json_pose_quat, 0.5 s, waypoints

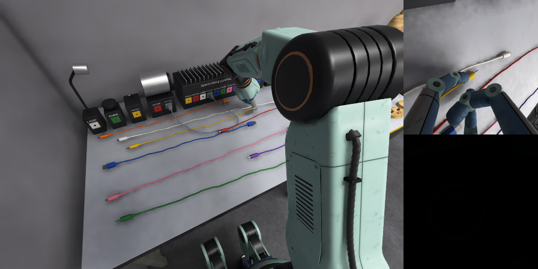R 543 -243 38, 9 -56 -82, -73 -60 33, 22, tips 0 -12 147, -18 -10 95, -22 12 146. Base. Camera 90 181 466, 62 -24 -75, -36 -93 0
{"arm": {"position": [0.543, -0.243, 0.038], "rotation": [0.255, 0.881, -0.366, 0.157], "gripper": 0.022, "thumb": [0.000, -0.012, 0.147], "index": [-0.018, -0.010, 0.095], "middle": [-0.022, 0.012, 0.146]}, "base": [0.000, 0.000, 0.000]}

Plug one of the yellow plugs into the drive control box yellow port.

{"arm": {"position": [0.541, -0.249, 0.020], "rotation": [0.265, 0.873, -0.380, 0.149], "index": [-0.018, -0.010, 0.096]}}
